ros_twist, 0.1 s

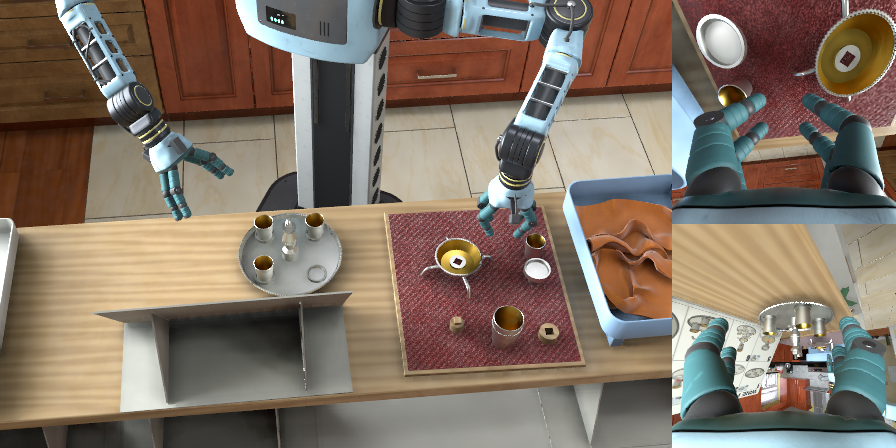R 454 -78 111, 16 69 -71, -97 22 0, 112, tips 19 -66 131, 19 66 131, -19 66 131, -19 -66 131. L 305 501 96, 0 -1 -100, 28 -96 1, 37, tips 19 26 131, 19 -26 131, -19 -26 131, -19 26 131. Base. Camera 1494 602 1525, -58 -22 -78, -36 93 0

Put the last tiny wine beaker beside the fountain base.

right_twist: {linear: {x: 0.000, y: 0.000, z: 0.000}, angular: {x: 0.00, y: 0.00, z: 0.00}}
right_gripper: {position: 0.112}
right_thumb: {thumb_x: 0.000, thumb_y: 0.000, thumb_z: 0.000}
right_index: {index_x: 0.000, index_y: 0.000, index_z: 0.000}
right_middle: {middle_x: 0.000, middle_y: 0.000, middle_z: 0.000}
right_ring: {ring_x: 0.000, ring_y: 0.000, ring_z: 0.000}
left_twist: {linear: {x: -0.015, y: 0.078, z: -0.017}, angular: {x: 0.00, y: 0.00, z: 0.00}}
left_gripper: {position: 0.036}
left_thumb: {thumb_x: 0.000, thumb_y: 0.000, thumb_z: 0.000}
left_index: {index_x: 0.000, index_y: 0.000, index_z: 0.000}
left_middle: {middle_x: 0.000, middle_y: 0.000, middle_z: 0.000}
left_ring: {ring_x: 0.000, ring_y: 0.000, ring_z: 0.000}
cmd_vel: {linear: {x: 0.000, y: 0.000}, angular: {z: 0.00}}
